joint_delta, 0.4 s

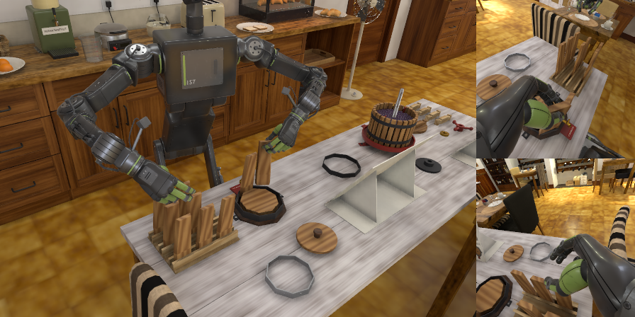R joints 66 50 -57 71 112 -60 8, 589 -228 1051, -20 68 -71, 97 26 -3, 34, tips 15 23 124, 23 71 126, 6 71 125, -10 40 66, -21 39 60. L joints 23 64 -33 121 95 -55 25, 357 149 972, -40 -57 -71, -88 45 14, 8, tips 15 -36 126, 22 -59 123, 5 -58 120, -10 -40 66, -21 -39 60. Torso joints 466. Base. Camera 1362 -444 1679, -75 36 -55, 41 91 4

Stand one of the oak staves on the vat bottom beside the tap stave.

R500500500500500500500501t500500500i500500500m500500500r500500500l501500500 L523468485467511467476492t500486496i500506498m500505498r500500500l500500500 B500500500
